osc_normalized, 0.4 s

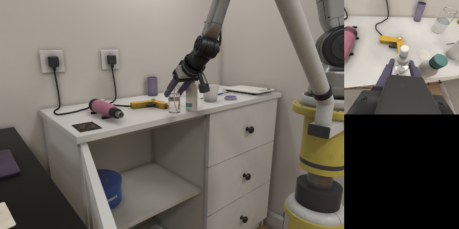R 446 149 437, 76 -13 -64, -16 -99 0, 41. Camera -240 711 583, 75 -61 -24, -63 -78 -1

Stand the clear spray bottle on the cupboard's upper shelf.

[-0.003, 0.001, 0.018, 0.000, 0.000, 0.055, 0.96]
